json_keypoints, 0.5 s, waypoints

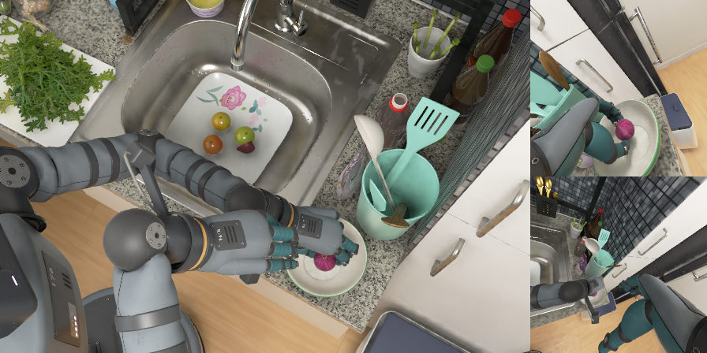R 382 -17 1214, 0 0 -100, 100 0 0, 96, tips 15 -12 123, 21 106 124, 4 106 125, -13 107 122, -28 104 102. L 526 4 926, 16 -7 -98, -90 41 -17, 35, tips 15 -25 124, 24 -74 125, 8 -76 125, -10 -43 56, -22 -42 51. Camera 364 -220 2018, 9 34 -94, 97 -26 -1
{"right": {"points": [382.1, -16.8, 1333.6, 323.8, -16.8, 1213.7, 439.8, -16.9, 1213.5], "thumb": [14.9, -11.9, 123.1], "index": [21.1, 105.6, 124.2], "middle": [3.9, 106.2, 125.3], "ring": [-12.6, 106.7, 121.6], "little": [-28.2, 104.3, 102.2]}, "left": {"points": [507.1, 13.2, 1044.6, 501.0, 15.7, 921.6, 550.8, -6.8, 931.2], "thumb": [15.2, -24.7, 123.7], "index": [23.9, -74.0, 125.5], "middle": [7.5, -76.4, 125.2], "ring": [-9.8, -42.8, 55.5], "little": [-21.9, -41.8, 50.5]}}

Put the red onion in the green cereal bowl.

{"right": {"points": [381.9, -16.6, 1333.6, 323.7, -16.7, 1213.7, 439.7, -16.7, 1213.5]}, "left": {"points": [507.6, 17.9, 1014.5, 508.5, 17.3, 892.8, 544.7, 1.0, 899.8], "thumb": [16.6, -32.2, 122.3], "index": [23.5, -67.3, 124.3], "middle": [7.5, -76.5, 125.2], "ring": [-10.2, -42.5, 55.9], "little": [-21.4, -41.5, 50.7]}}
